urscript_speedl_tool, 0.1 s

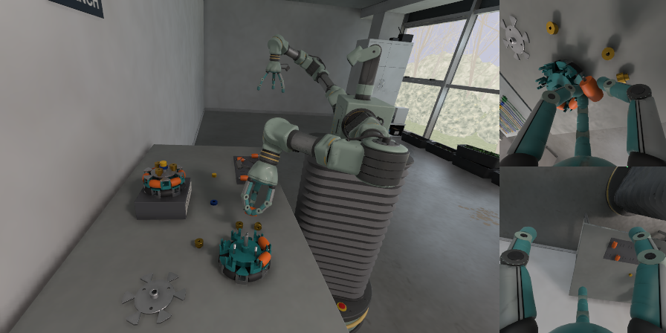R 140 147 1482, 0 100 0, -20 0 -98, 142, tips 0 -82 147, 71 41 147, -71 41 147. L 33 408 595, -25 92 -31, -1 32 95, 15, tips 0 33 147, 5 -4 146, -7 -4 144. Base. Camera 513, 3 41 91, 100 -7 0

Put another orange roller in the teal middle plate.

speedl(in_tool([0.000, 0.000, 0.000, 0.00, 0.00, 0.00]), a=5) # right
rq_move(0) # right
set_thumb([0.000, 0.000, 0.000]) # right
set_index([0.000, 0.000, 0.000]) # right
set_middle([0.000, 0.000, 0.000]) # right
speedl(in_tool([-0.009, -0.093, 0.065, 0.05, 0.03, 0.03]), a=5) # left
rq_move(254) # left
set_thumb([0.000, 0.000, 0.000]) # left
set_index([0.000, 0.000, 0.000]) # left
set_middle([0.000, 0.000, 0.000]) # left
set_base([0.000, 0.000, 0.00])
